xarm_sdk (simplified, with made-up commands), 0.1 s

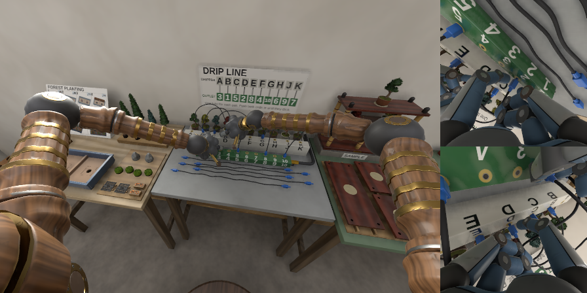R 884 98 97, 52 49 -70, 48 51 71, 0, tips 0 33 125, 22 0 179, 0 -27 67, -23 1 179. L 785 173 60, 71 -4 -70, -70 1 -71, 0, tips 0 -33 125, 24 0 176, 0 27 67, -24 1 175. Base. Camera 120 15 702, 72 12 -68, 16 -99 0
right.set_servo_cartesian([884.5, 98.2, 96.9, 134.4, 1.9, 134.8])
right.set_gripper_position(0)
right.move_thumb(0.0, 32.6, 124.6)
right.move_index(22.4, 0.0, 179.0)
right.move_middle(-0.1, -27.1, 67.2)
right.move_ring(-22.5, 0.8, 178.8)
left.set_servo_cartesian([785.1, 172.9, 59.9, -134.4, -1.2, -92.1])
left.set_gripper_position(0)
left.move_thumb(0.0, -32.9, 125.4)
left.move_index(23.7, 0.1, 176.5)
left.move_middle(-0.1, 26.9, 67.2)
left.move_ring(-23.6, 0.5, 174.7)
base.move(0.0, 0.0, 0.0)

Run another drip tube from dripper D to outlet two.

right.set_servo_cartesian([887.3, 100.3, 110.7, 135.2, -0.5, 134.8])
right.move_thumb(0.0, 34.6, 121.3)
right.move_index(22.3, 0.1, 179.0)
right.move_middle(0.9, 8.4, 26.2)
right.move_ring(-22.1, 0.1, 178.0)
left.set_servo_cartesian([788.4, 172.0, 77.7, -135.0, -0.1, -92.2])
left.set_gripper_position(1)
left.move_thumb(0.0, -34.6, 121.3)
left.move_index(23.6, 0.1, 176.5)
left.move_middle(1.0, -8.2, 26.2)
left.move_ring(-28.6, 5.5, 175.7)
base.move(0.1, 0.0, 0.0)
